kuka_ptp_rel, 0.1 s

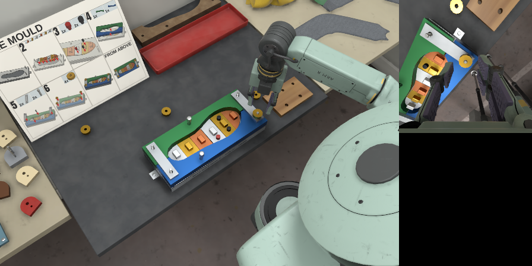R joints 102 111 -69 120 -61 96 78, 530 -214 130, 0 0 -100, -81 -59 0, 42. Torso joints 581. Base. Camera 143 312 1038, 39 -31 -87, -60 -80 2

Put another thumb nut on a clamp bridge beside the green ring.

PTP_REL {A1 -1.27, A2 -1.37, A3 0.46, A4 -1.56, A5 -1.19, A6 1.80, A7 -9.00}
GRIP(48.3)
